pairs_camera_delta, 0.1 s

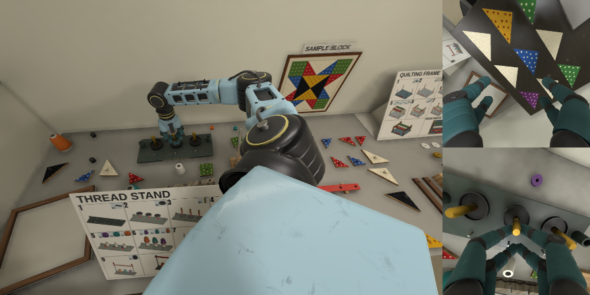R -199 -36 741, 0 61 79, 91 -32 25, 6, tips 18 -11 129, 19 11 130, -19 5 131, -19 -4 131. L -483 344 136, 0 61 79, -55 66 -51, 80, tips 18 48 131, 19 -48 131, -19 -49 131, -19 48 131. Base. Head -64 52. Camera 632, 0 -61 -79

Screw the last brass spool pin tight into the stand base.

R: position x=-5 y=+0 z=+1 rotation rx=+0.0 ry=+7.9 rz=+10.0 grip=-6 thumb thumb_x=+0 thumb_y=+22 thumb_z=-12 index index_x=-1 index_y=-36 index_z=-25 middle middle_x=+0 middle_y=-37 middle_z=-29 ring ring_x=+0 ring_y=+37 ring_z=-30 | L: position x=+0 y=+0 z=+0 rotation rx=-0.1 ry=+0.0 rz=+0.0 grip=+1 thumb thumb_x=+0 thumb_y=+0 thumb_z=+0 index index_x=+0 index_y=+0 index_z=+0 middle middle_x=+0 middle_y=+0 middle_z=+0 ring ring_x=+0 ring_y=+0 ring_z=+0 | base forward=+0 left=+0 turn_left=+0.0
